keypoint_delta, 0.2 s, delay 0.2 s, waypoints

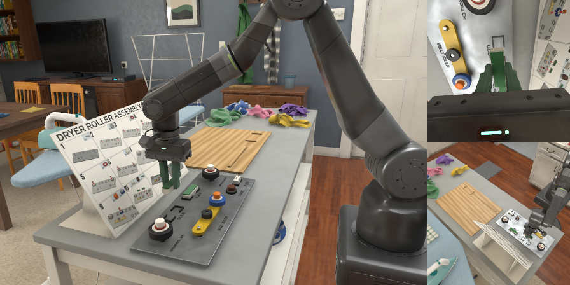R -127 377 771, 0 100 0, -94 0 34, 21. Base. Camera 484, -1 33 94, 100 4 0

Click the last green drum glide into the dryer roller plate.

R500510501481500506520500492 B500500500
